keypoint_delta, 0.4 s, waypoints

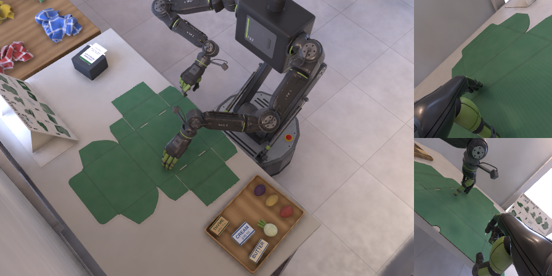R -59 1667 1190, -22 94 -27, -59 -35 -73, 28, tips 16 17 107, 16 77 107, 6 43 74, -10 40 66, -21 39 59. L -116 1702 897, 1 100 0, 75 0 66, 96, tips 15 12 123, 21 -106 124, 4 -106 125, -13 -107 122, -28 -104 102. Base. Camera 2506, 1 87 50, 100 -1 0

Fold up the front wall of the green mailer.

R496536491494497493500499500t501500500i500500500m500500500r500501500l500500500 L500508500 B500500500
